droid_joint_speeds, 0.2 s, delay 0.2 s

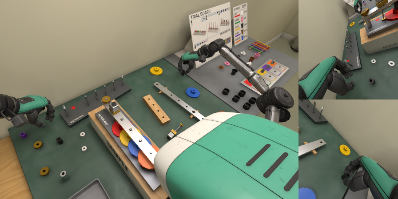R joints 106 78 -69 85 94 -69 -11, 615 -448 49, 0 0 -100, 96 30 0, 8, tips 14 36 124, 24 61 126, 6 57 125, -10 43 56, -22 42 52. L joints 106 43 -56 67 98 -88 -39, 670 232 93, 0 0 -100, -46 89 0, 14, tips 15 -26 124, 21 -56 126, 4 -56 126, -9 -33 67, -20 -34 61. Torso joints 83. Base. Camera 201 189 621, 48 -46 -75, -62 -78 8

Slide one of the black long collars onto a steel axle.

[0.16, -0.15, 0.12, -0.07, -0.07, -0.27, 0.09, 1.00, 0.000, 0.000, 0.000, 0.000, 0.000, 0.000, 0.000, 0.000, 0.000, 0.000, 0.000, 0.000, 0.000, 0.000, 0.000, 0.00, 0.00, 0.00, 0.00, 0.00, 0.00, 0.00, 0.86, 0.000, 0.000, 0.000, 0.000, 0.000, 0.000, 0.000, 0.000, 0.000, 0.000, 0.000, 0.000, 0.000, 0.000, 0.000, 0.000, 0.000, 0.000, 0.00]
